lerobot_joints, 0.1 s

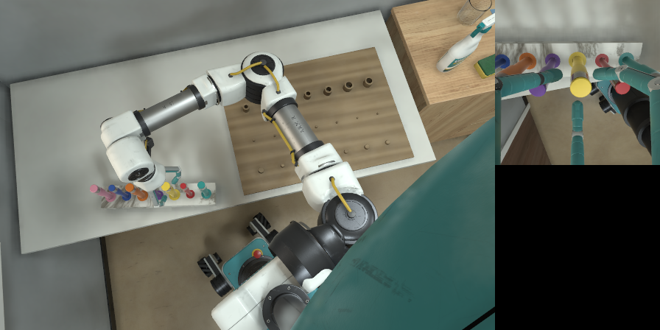R joints 83 17 -83 101 -96 97 60, 407 61 167, -1 -2 -100, -92 -40 2, 45, tips 0 -28 200, 25 14 200, -25 14 199. Torso joints 384. Base. Camera 91 1 1212, 20 -16 -97, -62 -79 0
{"j1.pos": 83.4, "j2.pos": 17.2, "j3.pos": -83.1, "j4.pos": 101.4, "j5.pos": -96.0, "j6.pos": 97.5, "j7.pos": 59.9, "grip.pos": 25, "thumb_x.pos": 0.0, "thumb_y.pos": -28.2, "thumb_z.pos": 199.7, "index_x.pos": 25.0, "index_y.pos": 14.3, "index_z.pos": 199.8, "middle_x.pos": -25.0, "middle_y.pos": 14.5, "middle_z.pos": 199.4, "t1.pos": 383.9, "forward.pos": 0.0, "left.pos": 0.0, "turn_left.pos": 0.0}

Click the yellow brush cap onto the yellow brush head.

{"j1.pos": 84.6, "j2.pos": 17.1, "j3.pos": -82.1, "j4.pos": 101.4, "j5.pos": -94.6, "j6.pos": 98.6, "j7.pos": 60.1, "grip.pos": 25, "thumb_x.pos": 0.0, "thumb_y.pos": -28.0, "thumb_z.pos": 199.9, "index_x.pos": 25.6, "index_y.pos": 14.8, "index_z.pos": 199.8, "middle_x.pos": -24.6, "middle_y.pos": 14.1, "middle_z.pos": 199.4, "t1.pos": 383.9, "forward.pos": 0.0, "left.pos": -0.1, "turn_left.pos": 0.0}
